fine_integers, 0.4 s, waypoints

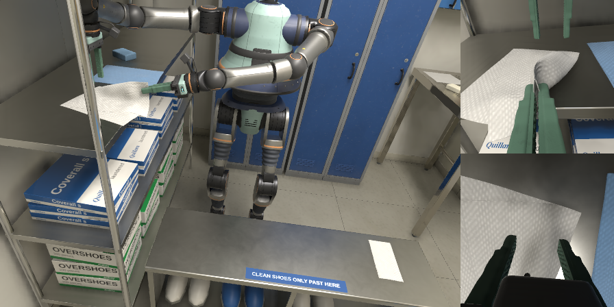R 436 -540 1114, 0 -1 -100, -100 8 0, 48. L 455 -367 1099, 9 -96 -25, -100 -9 0, 2. Camera 1379 -42 1541, -82 -2 -58, -10 99 9
43633,-54045,111380,21232,-23091,108,4827,45494,-36731,109911,14645,-13416,11426,229

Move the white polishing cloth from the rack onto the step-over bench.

41605,-56020,106836,19317,-24498,-305,4827,45500,-36728,109913,14653,-13404,11430,0
